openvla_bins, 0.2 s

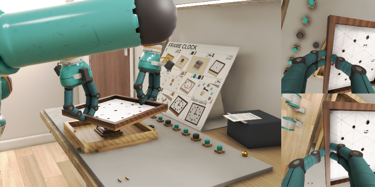R -150 54 808, 14 91 38, 61 -39 70, 7, tips 0 -14 145, 12 10 147, -12 10 146. L 14 20 940, -14 99 5, -62 -4 -79, 7, tips 0 13 146, 12 -11 146, -12 -11 146. Base. Camera 337, -1 -97 -22

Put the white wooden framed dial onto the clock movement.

109 123 150 129 166 137 0 128 128 128 128 128 128 128 128 128 128 129 123 128 167 136 0 128 128 128 128 128 128 128 128 128 128 128 128
